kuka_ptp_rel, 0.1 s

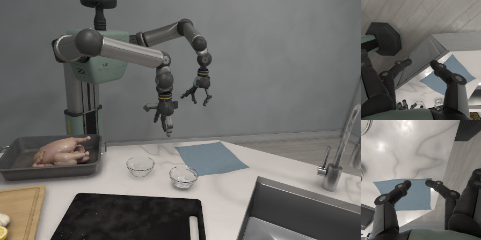R joints 105 28 -111 91 -70 12 12, 590 -145 117, 6 7 -100, -77 64 0, 30, tips 0 -30 144, 23 101 130, 0 17 144, -23 102 130. L joints 117 25 -121 87 -72 24 -34, 596 184 174, 0 1 -100, 100 -4 0, 40, tips 0 30 145, 23 -103 129, 0 -28 147, -23 -103 129. Torso joints 814. Camera 1136 -1055 593, -43 82 -37, 87 49 7

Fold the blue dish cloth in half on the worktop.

R: PTP_REL {A1 -0.69, A2 -5.46, A3 -0.99, A4 -7.38, A5 -1.18, A6 2.47, A7 -1.99}
R: GRIP(39.9)
R: SET_thumb({thumb_x 0.0, thumb_y 3.0, thumb_z 0.3})
R: SET_middle({middle_x 0.0, middle_y 2.3, middle_z 0.3})
L: GRIP(39.7)
